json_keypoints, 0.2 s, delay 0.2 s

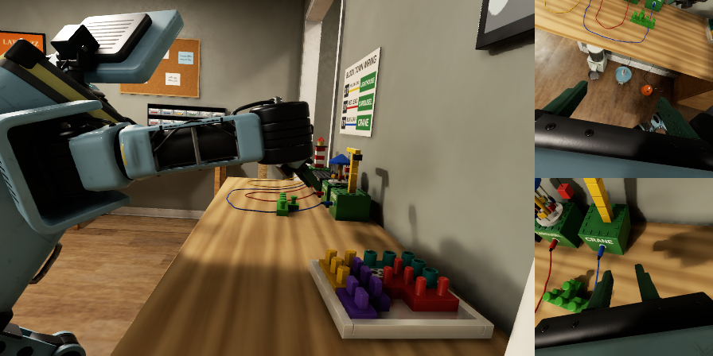R 662 -291 114, 67 -26 -70, -35 -94 0, 36. L 318 251 263, 56 -46 -69, -64 -77 0, 110. Base. Camera -71 -847 269, 70 70 -16, 71 -70 6
{"right": {"points": [581.5, -259.9, 197.7, 671.5, -264.4, 113.7, 651.8, -316.6, 113.9]}, "left": {"points": [250.7, 305.3, 346.4, 276.3, 200.4, 263.0, 358.9, 300.8, 263.3]}, "base": [0.0, 0.0, 0.000]}

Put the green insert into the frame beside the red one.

{"right": {"points": [643.4, -154.4, 180.4, 729.1, -184.6, 97.3, 695.5, -229.2, 97.5]}, "left": {"points": [250.8, 305.5, 346.5, 276.3, 200.4, 263.2, 359.0, 300.8, 263.4]}}
